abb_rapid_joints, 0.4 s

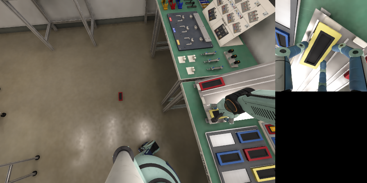R joints -24 25 119 -62 23 13, 462 131 906, 37 -16 -92, 39 92 0, 61, tips 0 -43 147, 29 21 146, -28 23 146. Torso joints 280. Base. Head 60 69. Camera 1 258 1504, 18 32 -93, 86 -50 0
MoveAbsJ [-23.8,25.3,119.4,-61.8,22.9,13.0], vmax, fine, tool0;
g_MoveTo 61.1;
Set_thumb [0.0,-43.4,146.9];
Set_index [28.8,21.4,145.6];
Set_middle [-28.0,23.3,145.9];
Set_torso [280.0];
Set_base [0.0,0.0,0.0];
Set_head [59.9,68.6];

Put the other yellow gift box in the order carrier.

MoveAbsJ [-24.2,23.9,119.8,-59.7,23.6,11.1], vmax, fine, tool0;
g_MoveTo 48.5;
Set_thumb [0.0,-36.3,145.8];
Set_index [28.8,15.7,145.6];
Set_middle [-29.6,20.6,146.2];
Set_head [59.7,68.6];
